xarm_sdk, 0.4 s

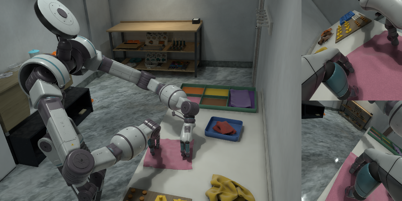R 521 -15 23, 0 -1 -100, 0 100 -1, 43, tips 21 26 153, 30 90 155, 5 90 154. L 710 -14 22, 0 1 -100, -2 100 1, 43, tips 21 -26 153, 30 -90 155, 6 -90 154. Base. Camera 842 -1306 1024, -21 87 -45, 98 20 -7
right.set_servo_cartesian([521.1, -15.4, 23.1, -179.6, 0.2, 180.0])
right.set_gripper_position(308)
right.move_thumb(21.0, 26.0, 153.1)
right.move_index(30.0, 89.5, 155.0)
right.move_middle(5.4, 89.6, 154.0)
left.set_servo_cartesian([709.5, -13.5, 22.2, 179.2, 0.0, -179.0])
left.set_gripper_position(308)
left.move_thumb(21.0, -26.3, 152.9)
left.move_index(30.2, -89.7, 154.5)
left.move_middle(5.7, -89.9, 154.0)
base.move(0.0, 0.0, 0.0)

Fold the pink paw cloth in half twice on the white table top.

right.set_servo_cartesian([521.0, -15.4, 17.4, -179.5, 0.2, 179.9])
right.set_gripper_position(309)
right.move_thumb(21.2, 25.7, 153.2)
left.set_servo_cartesian([709.5, -13.5, 17.0, 179.2, 0.1, -178.9])
left.set_gripper_position(312)
left.move_thumb(21.2, -26.8, 152.9)
left.move_index(30.2, -89.6, 154.5)
left.move_middle(5.8, -90.0, 154.0)
base.move(0.0, -0.2, 0.0)
